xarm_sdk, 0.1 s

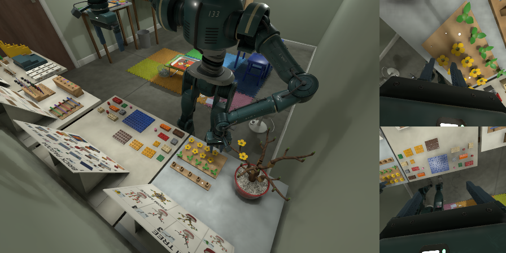R 408 -266 454, 0 0 -100, 0 -100 0, 110. L 374 275 55, 0 0 -100, 60 -80 0, 38. Base. Camera 839 421 779, -54 -36 -76, -56 83 1
right.set_servo_cartesian([407.6, -266.0, 454.4, -180.0, 0.0, 0.0])
right.set_gripper_position(850)
left.set_servo_cartesian([373.9, 274.7, 54.8, -179.8, -0.1, 37.1])
left.set_gripper_position(296)
base.move(0.0, 0.0, 0.0)

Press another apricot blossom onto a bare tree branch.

right.set_servo_cartesian([407.6, -266.0, 454.6, -180.0, 0.0, 0.0])
left.set_servo_cartesian([374.0, 275.7, 55.2, -179.9, -0.3, 37.1])
base.move(-0.2, 0.1, 0.0)
